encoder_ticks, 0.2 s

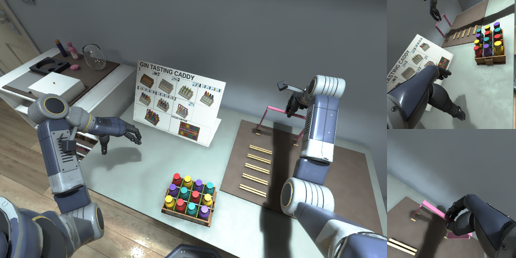R joints 10 47 2 67 -3 -77 3, 661 -313 188, 1 0 -100, 97 -26 0, 5, tips 16 35 124, 24 54 125, 7 54 125, -10 40 59, -21 40 53. L joints 43 29 -13 97 50 -116 -65, 428 299 183, 0 0 -100, -50 87 0, 96, tips 15 12 123, 21 -106 124, 4 -106 125, -13 -107 122, -28 -104 102. Torso joints 635. Base. Camera 110 9 710, 62 8 -78, 12 -99 0
2160,2584,2070,2810,2012,1175,2082,5,16,35,124,24,54,125,7,54,125,-10,40,59,-21,40,53,2539,2378,1896,3150,2613,734,1306,96,15,12,123,21,-106,124,4,-106,125,-13,-107,122,-28,-104,102,635,0,0,2048

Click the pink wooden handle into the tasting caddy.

2134,2570,2062,2897,1998,1100,2108,0,17,53,117,22,45,121,6,44,120,-10,41,58,-21,40,52,2539,2378,1896,3150,2613,733,1306,96,15,12,123,21,-106,124,4,-106,125,-13,-107,122,-28,-104,102,635,0,0,2048
